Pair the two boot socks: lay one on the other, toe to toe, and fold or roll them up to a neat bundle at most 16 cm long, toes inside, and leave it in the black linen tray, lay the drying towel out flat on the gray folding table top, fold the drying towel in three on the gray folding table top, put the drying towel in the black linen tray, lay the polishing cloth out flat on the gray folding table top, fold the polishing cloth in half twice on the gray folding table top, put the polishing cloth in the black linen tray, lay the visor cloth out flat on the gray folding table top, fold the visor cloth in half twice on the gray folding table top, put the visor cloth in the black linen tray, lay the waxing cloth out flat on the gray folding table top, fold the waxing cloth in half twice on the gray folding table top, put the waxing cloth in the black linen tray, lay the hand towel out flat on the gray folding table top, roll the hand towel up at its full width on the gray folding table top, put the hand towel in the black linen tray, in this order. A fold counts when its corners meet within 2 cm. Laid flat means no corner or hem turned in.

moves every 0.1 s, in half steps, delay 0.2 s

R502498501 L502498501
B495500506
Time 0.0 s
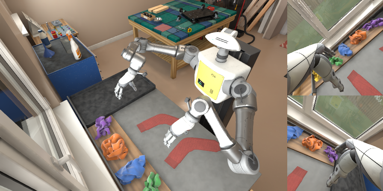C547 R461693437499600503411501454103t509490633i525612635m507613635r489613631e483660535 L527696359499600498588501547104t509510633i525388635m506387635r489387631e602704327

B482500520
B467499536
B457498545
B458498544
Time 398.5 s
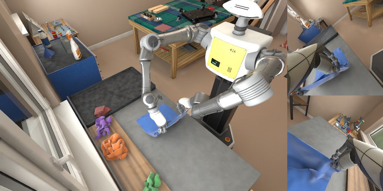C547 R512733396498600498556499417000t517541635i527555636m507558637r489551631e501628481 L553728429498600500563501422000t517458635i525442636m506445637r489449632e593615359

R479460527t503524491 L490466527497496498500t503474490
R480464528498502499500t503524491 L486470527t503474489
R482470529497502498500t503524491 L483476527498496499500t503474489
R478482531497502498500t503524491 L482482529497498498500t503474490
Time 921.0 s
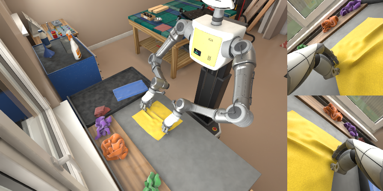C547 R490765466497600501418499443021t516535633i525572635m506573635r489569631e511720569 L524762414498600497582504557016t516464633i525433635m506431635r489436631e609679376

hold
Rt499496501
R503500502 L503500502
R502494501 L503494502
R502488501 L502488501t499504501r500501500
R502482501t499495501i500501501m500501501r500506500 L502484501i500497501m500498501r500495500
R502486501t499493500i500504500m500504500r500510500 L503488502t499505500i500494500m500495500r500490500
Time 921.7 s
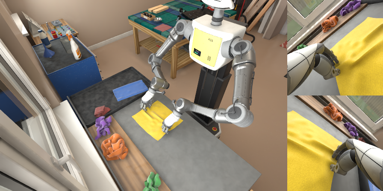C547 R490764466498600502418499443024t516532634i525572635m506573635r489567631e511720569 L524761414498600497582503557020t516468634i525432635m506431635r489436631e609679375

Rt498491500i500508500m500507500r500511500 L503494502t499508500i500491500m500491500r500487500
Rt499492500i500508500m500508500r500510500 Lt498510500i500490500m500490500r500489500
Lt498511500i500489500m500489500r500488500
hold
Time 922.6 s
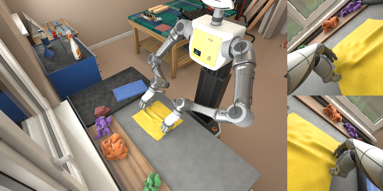C547 R490762466498600502418499443045t514520634i525581636m507582635r489582631e510719569 L524760414498600497582503557051t513483634i525416635m506415635r489415631e609678375

R499488492501496498500t498490500i500510500m500510500r500510500 L505488511501496498500r500496500
R500488490t498490500i500510500m500509500r500509500 L505488513501496498500
R500494493500498500500i500506500m500506500r500506500 L505494511
R500500493 L504500508500498500500
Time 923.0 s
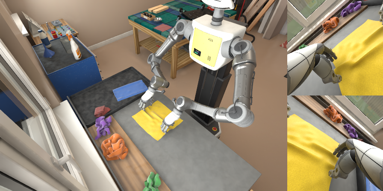C547 R490760464498600502419500442060t512513634i525589636m507589635r489590631e509718568 L525758416498600498581503558060t512487634i525411635m506411635r489410631e609678375

R501510496500498500500 L503508507
R501516498 L502514504
R500516500 L503514502
R500512500 L503510502
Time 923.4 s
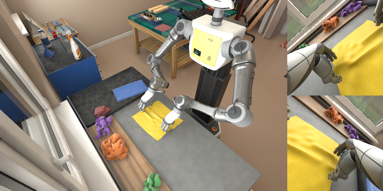C547 R490761463498600502419500441072t511506634i525595636m507595635r489596631e509718566 L525758417499600498580502559061t512488634i525411635m506410635r489410631e608679376

hold
hold
hold
R502500501 L500500500
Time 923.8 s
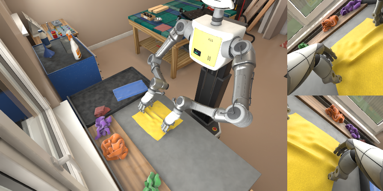C547 R490764462499600502419500441073t511506634i525595636m507595635r489596631e510719566 L526760418499600498580502559061t512488634i525411635m506410635r489410631e609681376

R502502501 L500502500
R502504501 L500504503
R502504501 L502504501
R502506501 L502504501
R502506501 L502506501
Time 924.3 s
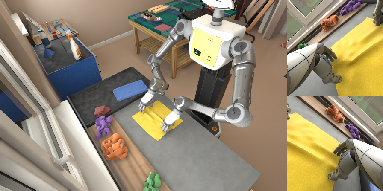C547 R490764462498600502419500441073t511506634i525595636m507595635r489596631e510719566 L526761418499600498581502559061t512488634i525411635m506410635r489410631e608681376

R502506501m500501500 L502506501
L502506501
hold
Lm501500501
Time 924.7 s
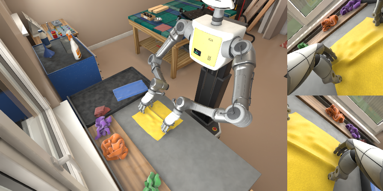C547 R490765462498600502419500441073t511506634i525595636m507595635r489596631e510719566 L526762418499600498581502559061t512488634i525411635m506410635r489410631e609682377

Rm500501501
Lt500499500m501499501
hold
Rt500497500i500504500m500505501r500504500 Lt500502500i500496500m500496501r500497500
Rt499493500i500507500m500510501r500507500 Lt499506500i500492500m500491501r500494500
Rt498488499i500510500m500515500r500510500 L503504502t498511500i499487500m500486501r500491500
R502504501t498485499i500511500m500520500r500511500 Lt498516499i500489500m500481500r500489500
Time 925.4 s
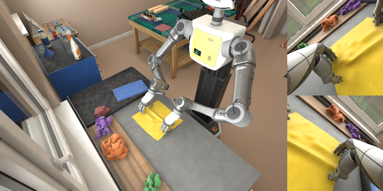C547 R490765462498600502419500441075t511505634i525597636m506596635r489598632e510719566 L525762417498600498580503559063t512489634i525409635m507411635r489408631e608682377

Rt498484497m500521499r500510500 L502504501t498515499i500491500m500479500r500489500
Ri500506499m500517498 Li500492500m500479498r500489500
Rt500499499 Lt499507500i500493500m500481498r500491500
R500502503t501504501m500502499 Li500495499r500493500
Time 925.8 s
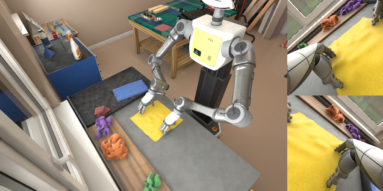C547 R490765462498600502419499441103t508487632i525610636m506618635r489611632e510720566 L525762418498600498580503559097t509506633i525395635m507390635r489395632e609682377

Rm500497501 Lt499504499i500497499m500499500
R502502501t500503501m500491502 Li500498499m500509502
Rm500490502 L503504500i500496499m500511502
R502504501t500503501i499500500m500489501
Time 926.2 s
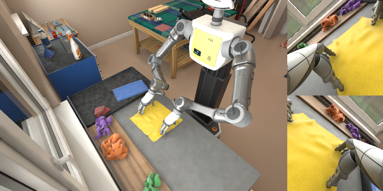C547 R490765462498600502419500441103t509488632i525613635m507622634r489613632e511720566 L525762418499600498581502559104t509510633i525390636m507377634r489387632e608682377

Rm500490501 Lt500499500i500495498m500506501
Rm500491501 L503504502m500506501
Rt500503501m500492502 Li500498499m499506501
Rt500504501 Li500498499m499506501
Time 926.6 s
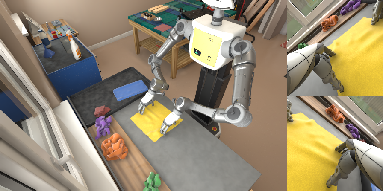C547 R490765462498600502419499441103t509489632i524613635m506615634r489613632e511720566 L525762417498600498581503559104t509511632i525388635m507384634r489386632e609682377

Ri501500500 Lm499506501
Rt501504501 Lt500499501i501497499
R500504503 Li501496499m500506502
Rt501504501 Lt500498500i501495498
Rm500495502 Lt500498500i500496499
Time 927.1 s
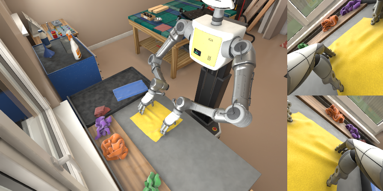C547 R490765462497600502419499441103t509491633i525613635m506612635r489613632e511720566 L525762418498600497581503559104t509511633i525390636m506387635r489386632e609682377

R503504502 Lt500498500i500499500
Lt500498500i500501501
Rt500501500m500496501
Lt500497501
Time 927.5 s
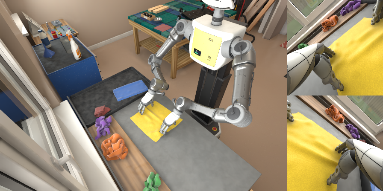C547 R490765462497600502420499441102t509494634i525613635m507612636r489613632e510720566 L525762418498600497580504559104t509509633i525386634m506387635r489386632e609682377

hold
Rm500496500 Lt500498500
Rm500497500
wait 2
R502500501 L503500502
R502494501 L503494502
R500486503t500499500m500498501 L502486501t500502500m500504500
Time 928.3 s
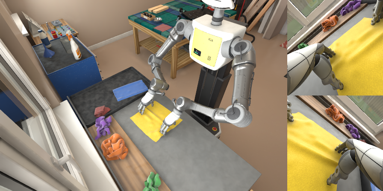C547 R490765462498600502419499441102t509494634i525613635m507612635r489613632e511720566 L525762418498600497580504559103t509507633i525387635m506387635r489386632e609682377

R500480503t499497499 L502480501t499503500
R500480503t499496499m500503499 L502480501t499503500m500497499
R502484501m500503499 L502484501m500495499
R502490501 L500490500t500501500
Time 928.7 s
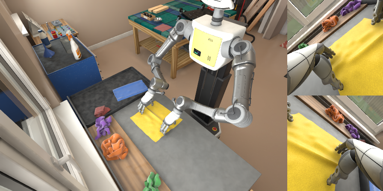C547 R490763462498600502419500441102t509493633i525613635m507610636r489613632e510719566 L525760418499600498581502559102t509508633i525387635m506392636r489386632e609681376

L500494500m500498500
hold
hold
R500498500t501504501i500499500m500499500 Lt501496501i500503501m500501500r500501500
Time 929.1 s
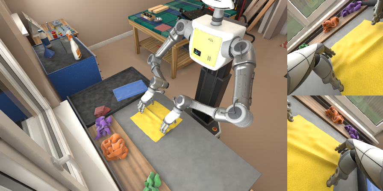C547 R490761462498600502419500441103t509490633i525613635m507612635r489613632e509719566 L525758418499600498581502559104t509510633i525387635m506387635r489386632e609680376

R500496500t501508501i500495501m500495500r500496500 L502498501500498500500t501492501i500507501m500505500r500505500
R500496500500498500500t502511501i500493500m500492500r500493500 Lt502489501i500510501m500508500r500508500
R499496502t502511500i500493499m500490500r500490500 L501498498500498500500t502489500i500510500m500510500r500510500
R496496502500498500500t502511500m500489500r500489500 L501496498500498500500t502490500i500510499m500511500r500511500
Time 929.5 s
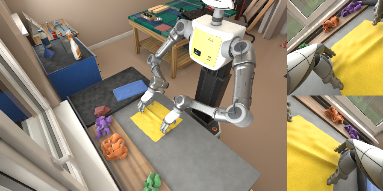C547 R490760462498600502420500441096t510496634i525606637m507609635r489610632e509719566 L525757418499600498580502560097t510505634i525393636m506390635r489390632e609680376

R494496501500496500500t502511500i500494499m500489500r500489500 L501496498500496500500t502490500i500510499m500511500r500511500
Rt502511500i500492500m500489500r500489500 Lt502490500i500510500m500511500r500511500
R496496502500498500500t501506500i500490500m500489500r500489500 L500500500500498500500t502489500i500510500m500511500r500511500
R496496502500498500500t501504500i500489500m500495500r500490500 L500500497500498500500t502489500i500511500m500511500r500511500
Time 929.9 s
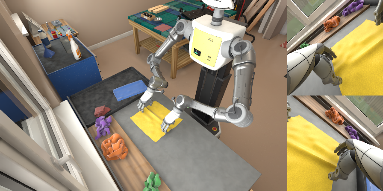C547 R489760462498600502421500439071t512509634i525599635m507596635r489597632e508718566 L525757417499600498579502562070t512492634i525406635m506404635r489403632e609680376

R496498499t500503500i500495500m500495500r500495500 Li500505500m500511500r500511500
R496500499500498500500i500495500m500496500r500497500 L501498498500498500500t500498500i500505500m500505500r500505500
R496498499500496500500t500503500i500498500m500498500 L501498498500496500500t500498500i500503500m500504500r500504500
R496498499t501514498i499491499m500496499 Lt500494499i500505499
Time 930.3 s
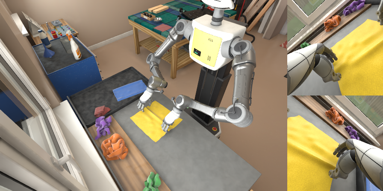C547 R487760462499600502422501438056t513515634i525588635m506587635r489586632e507717566 L525757416499600499578502562046t514480634i525417635m506418635r489417632e609680376

R496500499t500501500i500498500m500499500 L500498500t500501500i500501500
R494500498 L500500500t500499500i500501500m500501500
R494500498500498500500t499493501 L500500500499498502500t500502501i500499501
R495502497 L500500500
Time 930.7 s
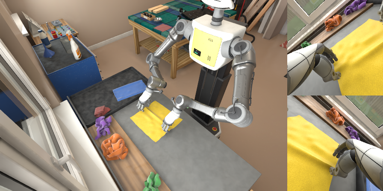C547 R486760462499600503423501437045t514522633i524582635m506584635r489585632e507717566 L525757416499600499577501564041t514478634i525420635m506420635r489419632e609680376

R497502498 L500500500500498500500m500499500
R498502499 L500502500
R499504502 L502504501
R502508501 L500508503e493500503
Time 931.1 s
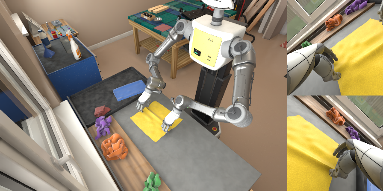C547 R485760461499600503423501436051t513517634i525584635m506584635r489585632e506716566 L525758416499600498576502565043t514479634i525420636m506420635r489419632e609681376

R503510502 L500512503
R502510501 L502510501
R502510501 L502508501
hold
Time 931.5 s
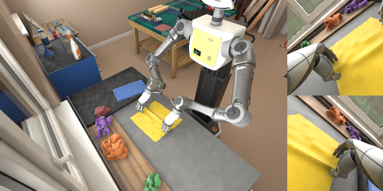C547 R485762461499600503423501436051t513517634i525584635m506584635r489585632e507716566 L525760416499600498576502565043t514479634i525420636m506419635r489419632e608681377

hold
hold
R500500500 L502500501
R500502500 L502502501
R502504501 L502504501
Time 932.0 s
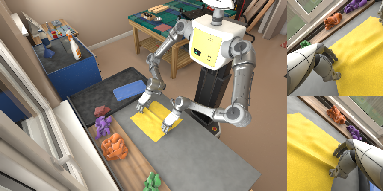C547 R485764461499600503423501436051t513517634i525584635m506584635r489585632e507717566 L524761416499600498576502565043t514479634i525420636m506419635r489419632e608682377

R502506501 L502506501
R502506501 L502506501
R500508503500498500500m500501500 L502506501
L502508501
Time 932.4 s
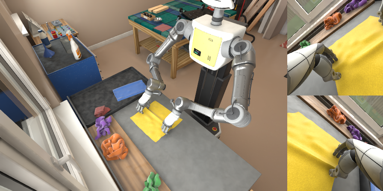C547 R485765461498600503423500436051t513517634i525584635m506584635r489585632e507717566 L524762416499600498576502565043t514479634i525420636m506419635r489419632e608682377

Ri500501500 L502506501m501501500
R502506501
Rm500501501 Li500500499
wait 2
Ri501501501
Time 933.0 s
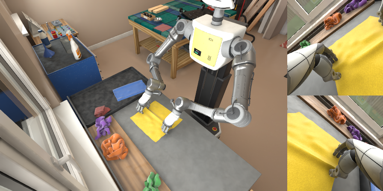C547 R485765461498600502424500435051t513517634i525584635m506584635r489585632e507717566 L525762416499600498576502565042t514479634i525420635m507420635r489419632e608683377

Rt500500501 Li500500501
Rm501502501 L502506501501500498500m499499501
Lt500500499
R500506503 L502504501
Ri500501500
L503506500t500500501
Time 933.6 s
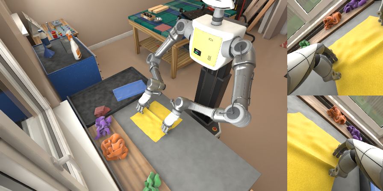C547 R485764461498600502424500435051t513517635i525584636m507585635r489585632e507717566 L524762416499600499576501565042t514478634i525420635m506420635r489419632e608682377

R500506503500500500500m500502501 Lt500500501
hold
Rt500500499
Rm499502500
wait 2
R502506501500500500500 L503506500498498499500m500498501
Ri500500499m500501501 L503506500497498500500
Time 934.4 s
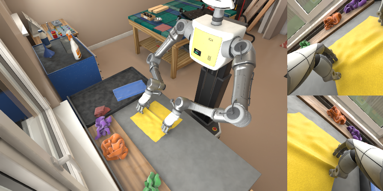C547 R485765461498600502424500435052t513517634i525585636m506585635r489585632e508717566 L524762416499600499576502565042t514479634i525420636m506420635r489419632e608683377

Lm500498500
hold
hold
Ri500500501m500500501
Rt500500501
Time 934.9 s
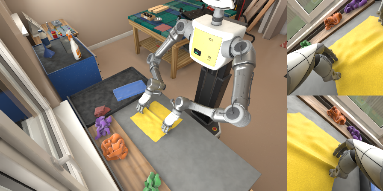C547 R485765461498600502424499435052t513517634i525585635m506585635r489585632e508717566 L524762416499600498576503565043t514478634i525420636m506419635r489419632e608683378

Lt500501499m501500500
R502506504
Rt500501500 Li500500499
hold
Rt500502500i500497500m500498500r500498500 Lt500500501i500502500m500501501r500502500
Rt501505500i500494500m500494500r500495500 Lt500497501i500503501m499504501r500506500
Rr500495500 Li500504501
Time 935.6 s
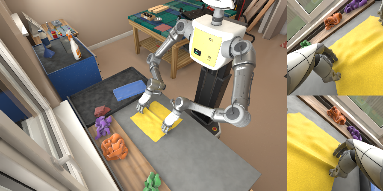C547 R485764461498600502424499435052t513517634i525585636m506585636r489585632e508717566 L524762416498600497576503565043t514479633i525420635m507419635r489419632e608683378

Rt501505500i500494500m500494500r500494500 Lt501496500i500505500m500505500r500506500
Rt501505500i500494500m500494500r500494500 Lt501495500i500506500m500506500r500506500
Ri500494500m500494500r500494500 Lt501495500i500506500m500506500r500506500
Rt501505500i500493500m500495500r500494500 Lt501495500i500506500m500505500r500506500
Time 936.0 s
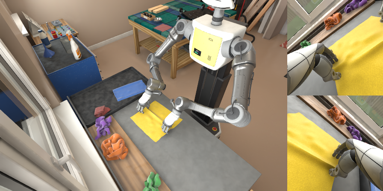C547 R485764461498600502424500435044t513519634i525579636m506580636r489580632e508717566 L524762416498600497576503565039t514478634i525424636m506423636r489426632e608683378

R502506501t501506500i500493500m500494500r500494500 Lt501495500i500506500m500506500r500506500
Rt501506500i500493500m500495500r500494500 Lt501494500i500507500m500506500r500506500
Rt501506500i500493500m500494500r500494500 Lt501494500i500506500m500506500r500506500
R500506503t501507500i500493500m500494500r500494500 L502506501t501493500i500507500m500506500r500506500
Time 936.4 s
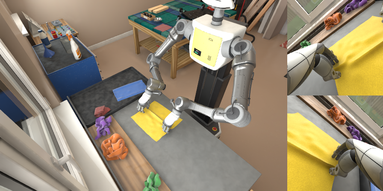C547 R485764461498600502424500435034t514522634i525571636m506573636r489572632e508717566 L525762416499600498576503565029t514476634i525431636m507430636r489433632e608683378

Rt501507500i500493500m500494500r500494500 Lt501493500i500507500m500506500r500506499
Rt501507500i500492500m500494500r500494500 Lt501492500i500507500m500506500r500506499
Rt501507499i500492499m500494499r500494500 L503506500t501492499i500507499m500506499r500506500
Rt501507500i500492499m500494500r500494499 Lt501491500i500508499m500506500
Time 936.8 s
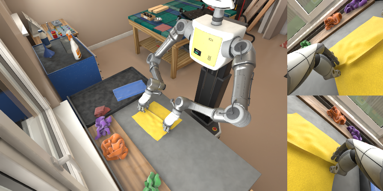C547 R485764461498600502424500435020t515527635i525563636m506565636r489565632e508717566 L525761416499600498576503565016t515471635i525438636m507438636r489441632e608683378

Rt501507500i500493499m500495500r500494499 L501504498t502491500i500507499m500505500r500504500
Rm500495500r500494500 Lt501492499m500505500
Rt501508500i499497499m500494500 Lt502490499i499502499m500505500
R500506500t501503499m500494499r500496500 Lt502490499
